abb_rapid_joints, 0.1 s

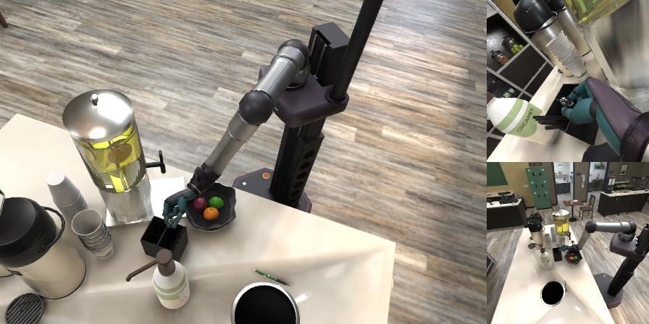R joints -40 82 -19 87 8 -60 102, 644 296 139, 45 85 -29, 87 -49 -8, 0, tips 15 41 124, 16 57 124, 7 45 63, -10 43 56, -22 41 51. Torso joints 954. Camera 735 869 1282, -30 -51 -81, -90 43 7
MoveAbsJ [-39.8,82.0,-19.4,87.4,8.1,-59.8,101.6], vmax, fine, tool0;
g_MoveTo 0.0;
Set_thumb [14.8,40.6,123.9];
Set_index [16.2,56.9,124.2];
Set_middle [6.8,44.9,62.6];
Set_ring [-10.1,43.2,55.8];
Set_little [-21.7,41.5,50.9];
Set_torso [954.3];

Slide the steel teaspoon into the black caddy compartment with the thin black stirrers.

MoveAbsJ [-39.7,82.0,-19.4,87.5,8.1,-59.9,101.7], vmax, fine, tool0;
g_MoveTo 4.5;
Set_thumb [14.8,32.1,123.8];
Set_index [15.2,64.4,124.7];
Set_middle [6.8,44.4,65.0];
Set_ring [-10.1,42.4,57.7];
Set_little [-21.5,41.5,52.4];
